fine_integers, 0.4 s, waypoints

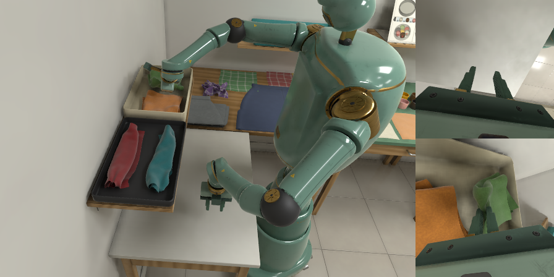R 615 -191 371, 28 -66 -70, 0 -73 68, 10. L 371 233 115, 0 0 -100, -100 1 0, 41. Base. Camera 416 849 1028, 0 -74 -68, -100 -5 5
61540,-19107,37110,23700,1340,3347,954,37126,23294,11472,22100,-22280,34,4050,0,0,0

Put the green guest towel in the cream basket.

61472,-17709,36510,23944,1314,3374,729,37159,23295,11544,22099,-22278,37,4051,20,-5,-1
